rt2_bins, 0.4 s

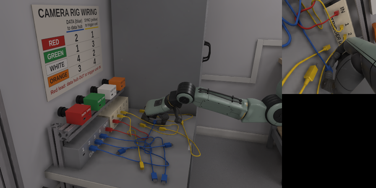R 675 147 3, 23 -44 -87, 93 35 7, 3, tips 22 39 128, 25 70 130, 8 53 85, -13 48 75. Camera 197 963 512, 53 -77 -36, -83 -56 0

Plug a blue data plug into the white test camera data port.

0 128 128 129 128 128 128 255 128 128 128 128 127 128 128 128 124 128 129 126
